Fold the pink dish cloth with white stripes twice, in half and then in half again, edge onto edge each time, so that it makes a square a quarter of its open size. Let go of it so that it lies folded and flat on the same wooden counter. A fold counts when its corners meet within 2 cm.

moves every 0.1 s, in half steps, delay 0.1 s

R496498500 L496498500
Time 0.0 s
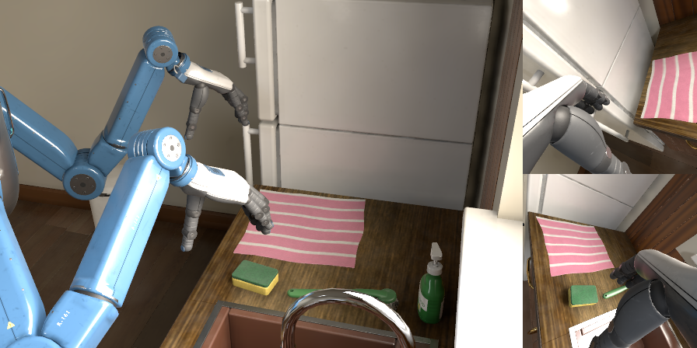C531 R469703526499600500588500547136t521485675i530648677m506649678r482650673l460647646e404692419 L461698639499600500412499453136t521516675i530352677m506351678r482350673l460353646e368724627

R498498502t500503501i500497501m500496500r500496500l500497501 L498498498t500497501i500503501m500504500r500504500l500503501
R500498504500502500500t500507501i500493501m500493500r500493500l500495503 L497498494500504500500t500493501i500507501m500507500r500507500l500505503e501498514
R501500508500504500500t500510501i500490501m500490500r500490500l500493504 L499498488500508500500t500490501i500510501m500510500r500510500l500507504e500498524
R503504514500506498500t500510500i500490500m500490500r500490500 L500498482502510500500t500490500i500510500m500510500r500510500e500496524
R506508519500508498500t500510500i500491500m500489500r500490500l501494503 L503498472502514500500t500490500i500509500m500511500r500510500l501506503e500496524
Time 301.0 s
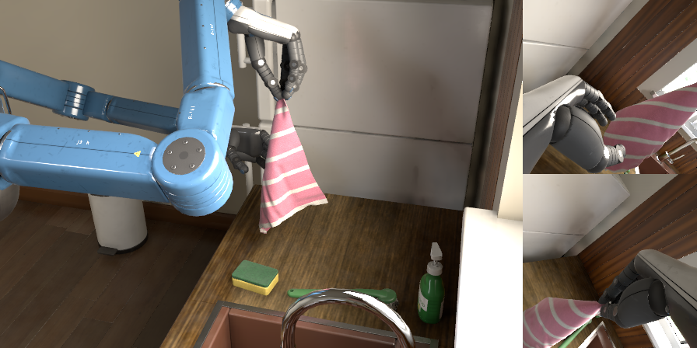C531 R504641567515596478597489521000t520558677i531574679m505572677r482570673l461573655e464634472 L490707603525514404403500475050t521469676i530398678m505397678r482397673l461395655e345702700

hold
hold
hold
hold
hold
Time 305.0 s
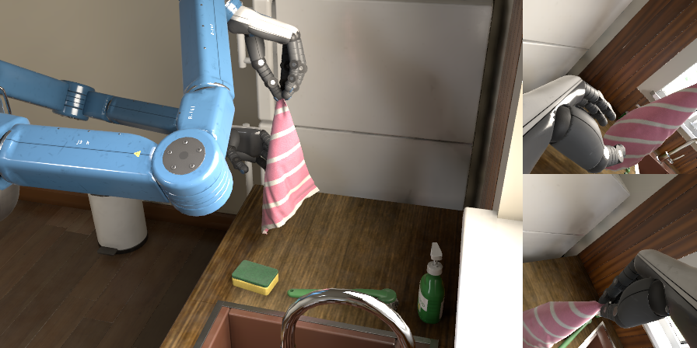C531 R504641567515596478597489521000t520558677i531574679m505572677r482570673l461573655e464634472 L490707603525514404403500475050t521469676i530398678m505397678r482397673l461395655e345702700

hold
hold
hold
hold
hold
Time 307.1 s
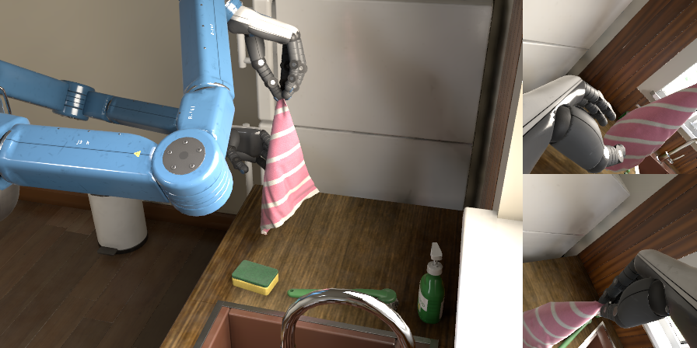C531 R504641567515596478597489521000t520558677i531574679m505572677r482570673l461573655e464634472 L490707603525514404403500475050t521469676i530398678m505397678r482397673l461395655e345702700

hold
hold
hold
hold
hold
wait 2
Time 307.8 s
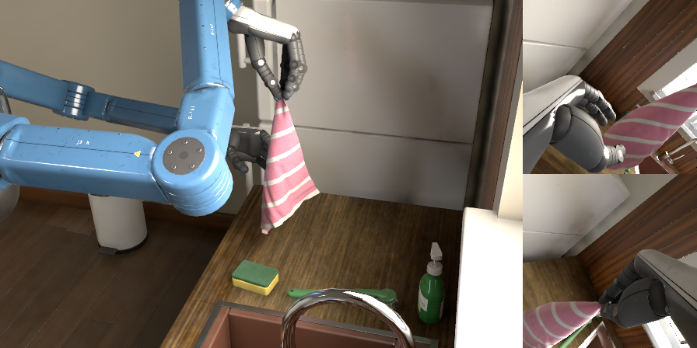C531 R504641567515596478597489521000t520558677i531574679m505572677r482570673l461573655e464634472 L490707603525514404403500475050t521469676i530398678m505397678r482397673l461395655e345702700

hold
hold
hold
hold
hold
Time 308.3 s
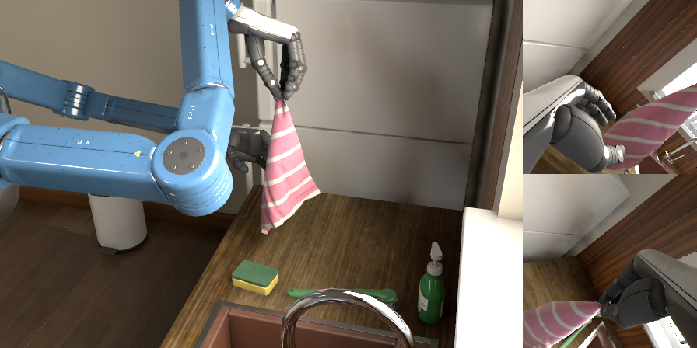C531 R504641567515596478597489521000t520558677i531574679m505572677r482570673l461573655e464634472 L490707603525514404403500475050t521469676i530398678m505397678r482397673l461395655e345702700

hold
hold
hold
hold
hold
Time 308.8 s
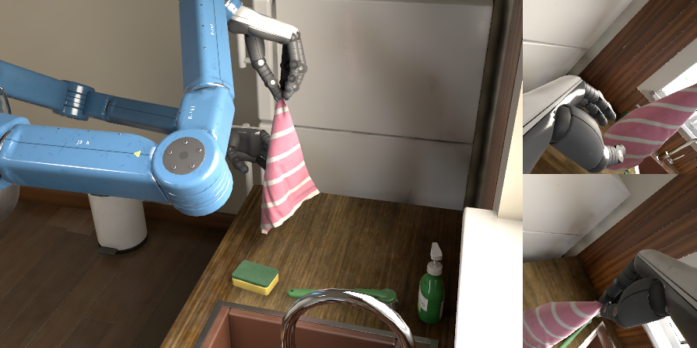C531 R504641567515596478597489521000t520558677i531574679m505572677r482570673l461573655e464634472 L490707603525514404403500475050t521469676i530398678m505397678r482397673l461395655e345702700

hold
hold
hold
hold
hold
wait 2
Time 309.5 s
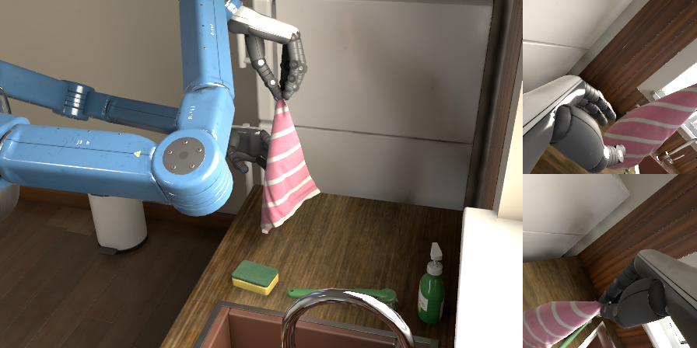C531 R504641567515596478597489521000t520558677i531574679m505572677r482570673l461573655e464634472 L490707603525514404403500475050t521469676i530398678m505397678r482397673l461395655e345702700

hold
hold
hold
hold
hold
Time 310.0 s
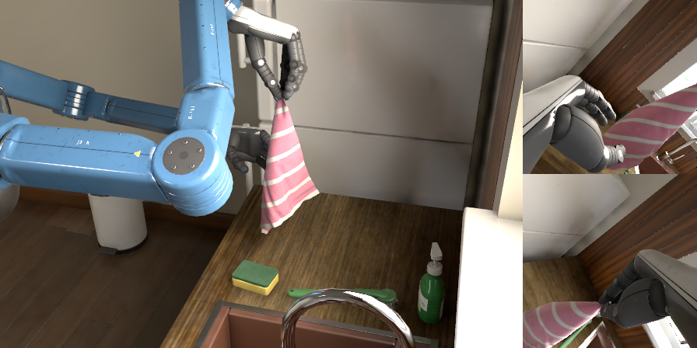C531 R504641567515596478597489521000t520558677i531574679m505572677r482570673l461573655e464634472 L490707603525514404403500475050t521469676i530398678m505397678r482397673l461395655e345702700

hold
hold
hold
hold
hold
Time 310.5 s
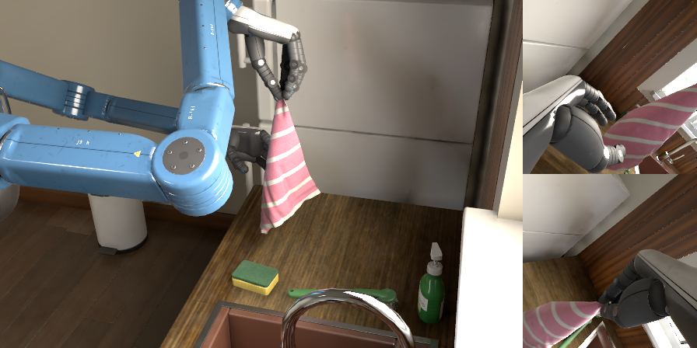C531 R504641567515596478597489521000t520558677i531574679m505572677r482570673l461573655e464634472 L490707603525514404403500475050t521469676i530398678m505397678r482397673l461395655e345702700

hold
hold
hold
hold
hold
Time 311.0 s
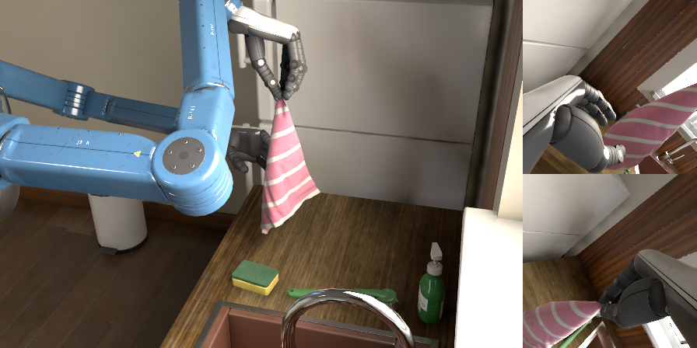C531 R504641567515596478597489521000t520558677i531574679m505572677r482570673l461573655e464634472 L490707603525514404403500475050t521469676i530398678m505397678r482397673l461395655e345702700

hold
hold
hold
hold
hold
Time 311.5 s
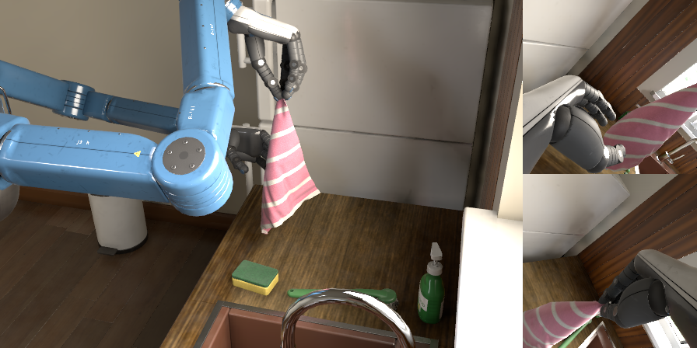C531 R504641567515596478597489521000t520558677i531574679m505572677r482570673l461573655e464634472 L490707603525514404403500475050t521469676i530398678m505397678r482397673l461395655e345702700

hold
hold
hold
hold
hold
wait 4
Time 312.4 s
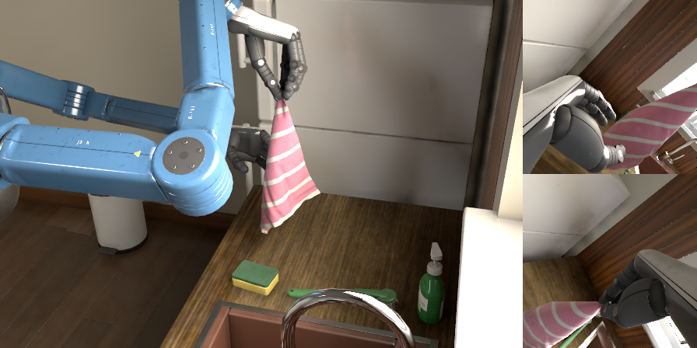C531 R504641567515596478597489521000t520558677i531574679m505572677r482570673l461573655e464634472 L490707603525514404403500475050t521469676i530398678m505397678r482397673l461395655e345702700

hold
hold
hold
hold
hold
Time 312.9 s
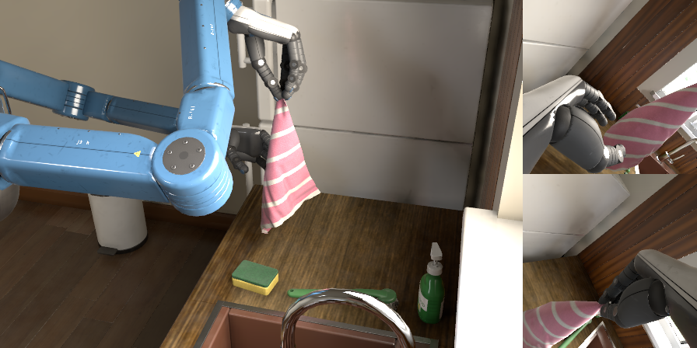C531 R504641567515596478597489521000t520558677i531574679m505572677r482570673l461573655e464634472 L490707603525514404403500475050t521469676i530398678m505397678r482397673l461395655e345702700

hold
hold
hold
hold
hold
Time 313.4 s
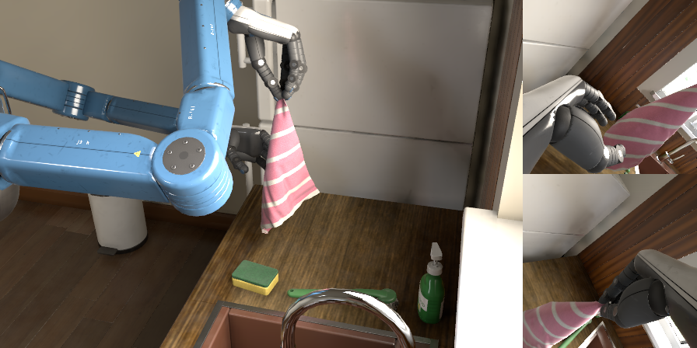C531 R504641567515596478597489521000t520558677i531574679m505572677r482570673l461573655e464634472 L490707603525514404403500475050t521469676i530398678m505397678r482397673l461395655e345702700

hold
R496496500500498500500e500496500
R496496500500496500500e497488492 Le506502497
R494496501500492500500e495482486
R494496501500490500500e494488484
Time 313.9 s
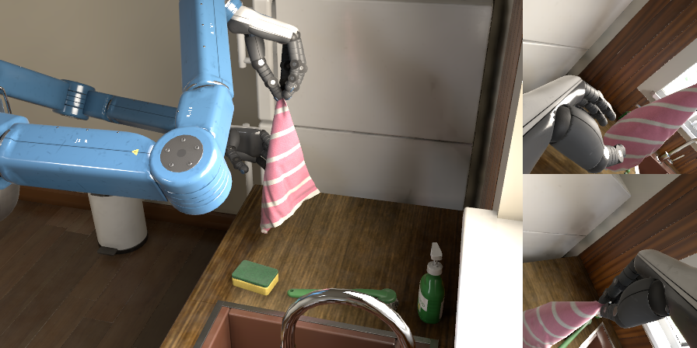C531 R504641567516596478596490524000t520558677i531574679m505572677r482570673l461573655e463631469 L490707603525514404403500475050t521469676i530398678m505397678r482397673l461395655e345701701

R494494501500488498500e494490484
R492498499500484498500e490488477
R492498499500480500500e487486469 Le504508496
R492496499500476500500e487494469
R492492501500472500500
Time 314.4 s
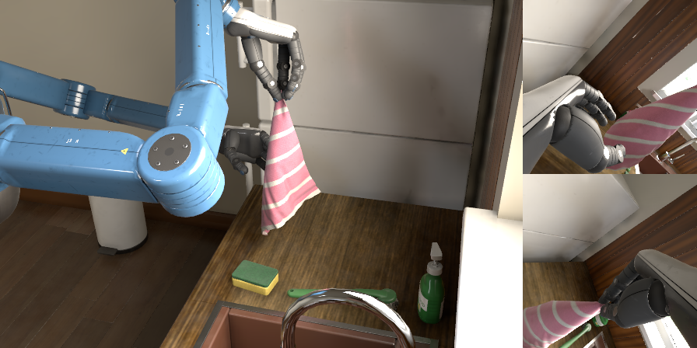C531 R503641566520596479591489540000t520558677i531574679m505572677r482570673l461573655e460627462 L490706603525514404403500475050t521469676i530398678m505397678r482397673l461395655e345701701

R490498499500470500500
R492496499502468500500
R492496497502464500500
R492496497500462500500e485522467
R490496497500462500500e485522469
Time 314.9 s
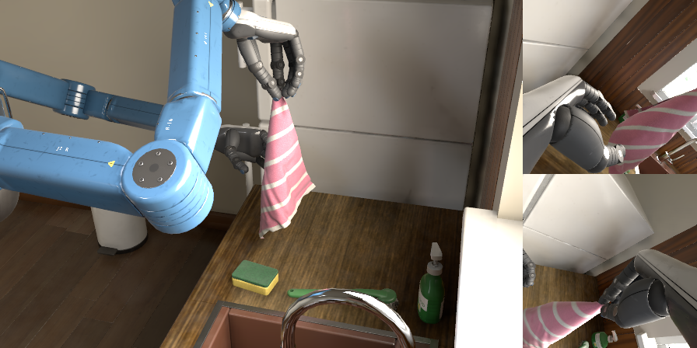C531 R502641566526595485574490567000t519558677i531574679m505572677r482570673l461573655e456630452 L490707603525514404403500475050t521469676i530398678m505397678r482397673l461395655e345701701

R490498499500462500500
R492496497500464500500
R492496497500464500500
R492496497502462500500
R492496499500462500500
